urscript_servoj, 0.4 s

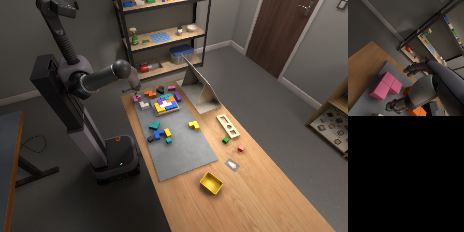R joints 123 21 31 124 -156 2 70, 354 28 904, 0 1 -100, 7 100 1, 69, tips 13 -2 104, 20 80 106, 5 80 105, -8 34 55. Torso joints 814. Base. Camera 334 -1023 1820, 18 62 -76, 95 -30 -1
servoj([2.1470, 0.3595, 0.5373, 2.1602, -2.7146, 0.0354, 1.2267])
rq_move(36)
set_thumb([0.013, -0.002, 0.104])
set_index([0.020, 0.080, 0.106])
set_middle([0.005, 0.080, 0.105])
set_ring([-0.008, 0.034, 0.055])
set_torso([0.814])
set_base([0.000, 0.000, 0.0000])

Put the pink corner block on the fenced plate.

servoj([2.1540, 0.3113, 0.5268, 2.1411, -2.7361, 0.1083, 1.1892])
rq_move(37)
set_ring([-0.008, 0.034, 0.056])
set_base([0.000, 0.000, -0.0002])
